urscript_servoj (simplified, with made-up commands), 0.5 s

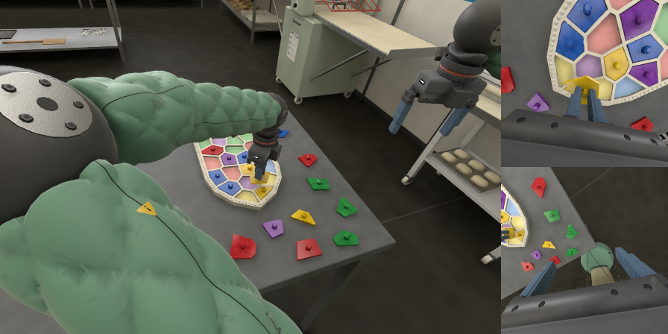R joints 101 18 -65 101 -73 115 -91, 639 68 307, 0 0 -100, 0 -100 0, 110. L joints -32 134 24 110 121 -65 98, 712 398 74, -1 0 -100, 90 -44 -1, 13. Torso joints 532. Base. Camera 177 482 615, 72 -7 -69, -3 -100 8
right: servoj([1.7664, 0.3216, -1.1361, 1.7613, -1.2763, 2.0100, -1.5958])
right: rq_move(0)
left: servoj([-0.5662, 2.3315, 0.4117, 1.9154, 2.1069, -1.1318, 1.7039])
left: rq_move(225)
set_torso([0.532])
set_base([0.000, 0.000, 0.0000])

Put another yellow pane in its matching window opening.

right: servoj([1.7678, 0.3208, -1.1352, 1.7625, -1.2749, 2.0101, -1.5933])
left: servoj([-0.6942, 2.3624, 0.5069, 1.8610, 2.0767, -1.1113, 1.7452])
left: rq_move(237)
set_base([0.000, 0.000, -0.0003])
